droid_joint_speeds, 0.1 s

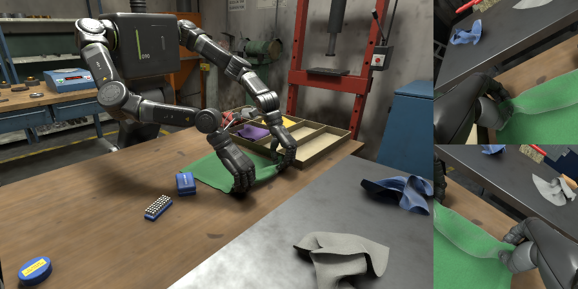R joints 54 13 -56 53 36 -52 38, 641 -93 835, -5 17 -98, 100 0 -5, 6, tips 17 41 122, 20 62 126, 4 62 126, -13 56 122, -27 57 110. L joints 63 12 -75 45 49 -45 44, 655 84 834, -6 -17 -98, -100 0 6, 4, tips 17 -40 122, 22 -60 126, 4 -59 125, -13 -55 122, -27 -56 110. Torso joints 370. Base. Camera 1051 -616 1272, -64 64 -42, 71 70 -2

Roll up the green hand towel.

[-0.29, 0.30, -0.01, 0.76, -0.69, 0.25, 0.57, 1.00, 0.000, 0.000, 0.000, 0.000, 0.000, 0.000, 0.000, 0.000, 0.000, 0.000, 0.000, 0.000, 0.000, -0.009, 0.000, -0.13, 0.42, -0.10, 0.90, -1.01, 0.16, 1.05, 1.00, 0.000, 0.000, 0.000, 0.000, 0.000, 0.000, 0.000, 0.000, 0.000, 0.000, 0.000, 0.000, 0.000, 0.000, 0.000, 0.003, 0.000, 0.000, 0.00]
